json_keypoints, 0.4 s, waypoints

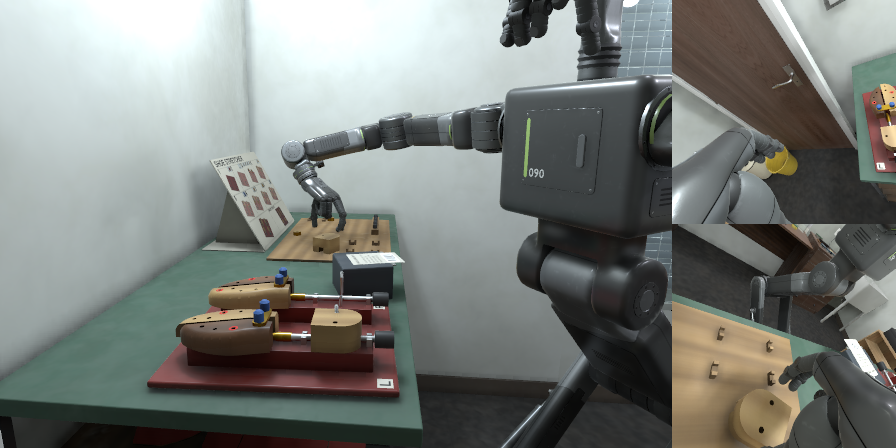R 284 -577 84, 0 1 -100, -55 83 1, 71, tips 15 4 125, 24 90 126, 6 90 126, -10 40 66, -22 39 59. L 356 222 446, 0 0 -100, -100 -10 0, 96, tips 15 12 123, 21 -106 124, 4 -106 125, -13 -107 122, -28 -104 102. Base. Camera 736 569 361, -38 -90 -22, -92 39 0
{"right": {"points": [283.4, -578.6, 203.6, 309.0, -615.1, 83.2, 258.4, -539.2, 83.9], "thumb": [15.4, 3.6, 124.6], "index": [24.2, 89.6, 125.6], "middle": [6.3, 90.0, 125.6], "ring": [-10.1, 40.3, 65.6], "little": [-21.7, 39.4, 59.3]}, "left": {"points": [356.5, 222.1, 566.1, 298.7, 216.2, 446.2, 414.1, 227.7, 446.1], "thumb": [15.1, 12.0, 123.1], "index": [21.1, -105.7, 124.2], "middle": [4.0, -106.2, 125.3], "ring": [-12.5, -106.9, 121.5], "little": [-28.1, -104.4, 102.2]}, "base": [0.0, 0.0, 0.000]}

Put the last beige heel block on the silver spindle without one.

{"right": {"points": [282.9, -576.6, 162.4, 308.6, -613.9, 42.2, 257.6, -537.7, 42.6], "thumb": [15.4, 3.2, 124.6], "index": [24.2, 90.2, 125.6], "middle": [6.3, 90.1, 125.6], "ring": [-10.2, 40.7, 65.1], "little": [-21.4, 39.4, 59.0]}, "left": {"points": [357.1, 222.7, 565.6, 299.2, 216.7, 445.7, 414.7, 228.3, 445.6]}, "base": [0.0, -0.1, 0.000]}
